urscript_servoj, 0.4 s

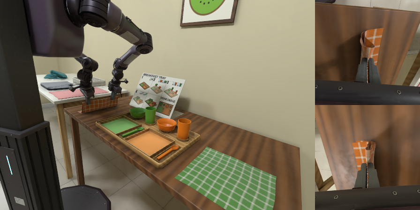R joints 72 24 -106 77 -43 -7 -12, 533 -30 76, 17 31 -94, -45 -82 -35, 2. L joints 74 8 -119 100 -78 -39 159, 366 63 77, 32 21 -92, 45 82 35, 2. Torso joints 842. Base. Camera -496 -600 415, 93 19 -31, 22 -97 7
servoj([1.2633, 0.4150, -1.8581, 1.3438, -0.7456, -0.1264, -0.2007]) # right
rq_move(250) # right
servoj([1.2880, 0.1346, -2.0719, 1.7460, -1.3684, -0.6795, 2.7710]) # left
rq_move(250) # left
set_torso([0.842])
set_base([0.000, 0.000, 0.0000])

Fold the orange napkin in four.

servoj([1.2057, 0.5162, -1.8802, 1.3990, -0.6103, -0.1309, -0.2769]) # right
rq_move(255) # right
servoj([1.2285, -0.0276, -2.1195, 1.6072, -1.4200, -0.6762, 2.8530]) # left
rq_move(255) # left
set_torso([0.844])
set_base([0.000, 0.000, 0.0001])
